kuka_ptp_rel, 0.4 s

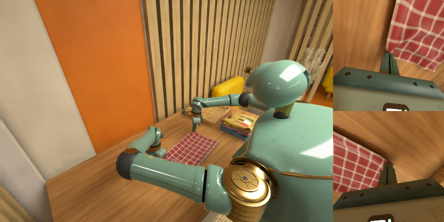R joints 87 34 -84 80 -133 96 -31, 602 -203 801, 8 3 -100, 74 -68 3, 2. L joints 103 32 -111 87 -111 81 -48, 556 172 791, 0 -2 -100, -98 -17 1, 2. Torso joints 230. Base. Camera 38 505 1477, 67 -55 -50, -66 -74 -6

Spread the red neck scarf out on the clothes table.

R: PTP_REL {A1 4.24, A2 5.00, A3 1.40, A4 6.75, A5 4.81, A6 1.66, A7 -9.70}
R: GRIP(0.1)
L: PTP_REL {A1 4.86, A2 3.91, A3 1.59, A4 5.88, A5 1.88, A6 0.29, A7 -2.12}
L: GRIP(0.4)
